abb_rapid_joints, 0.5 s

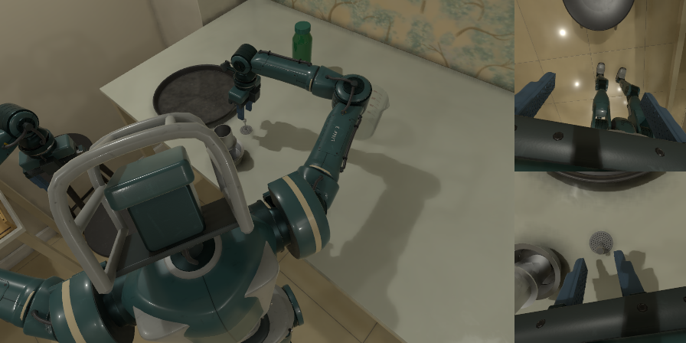R joints 112 55 -104 94 102 -85 6, 505 -287 92, 12 7 -99, 54 -84 0, 36. L joints 123 50 -98 103 -66 102 -126, 419 229 182, 0 0 -100, 0 -100 0, 110. Torso joints 505. Base. Camera -226 -48 812, 56 -19 -81, -43 -90 -8
T_ROB_R: MoveAbsJ [111.9,54.9,-103.8,94.0,101.9,-85.4,5.5], vmax, fine, tool0;
T_ROB_R: g_MoveTo 35.8;
T_ROB_L: MoveAbsJ [122.5,50.2,-98.1,103.0,-65.8,101.7,-126.1], vmax, fine, tool0;
T_ROB_L: g_MoveTo 110.0;
Set_torso [504.7];
Set_base [0.0,0.0,0.0];

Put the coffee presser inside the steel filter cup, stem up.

T_ROB_R: MoveAbsJ [111.0,47.8,-104.7,85.7,103.9,-92.0,2.7], vmax, fine, tool0;
T_ROB_L: MoveAbsJ [122.5,50.2,-98.1,102.9,-65.8,101.7,-126.1], vmax, fine, tool0;
Set_base [-0.1,0.1,0.0];
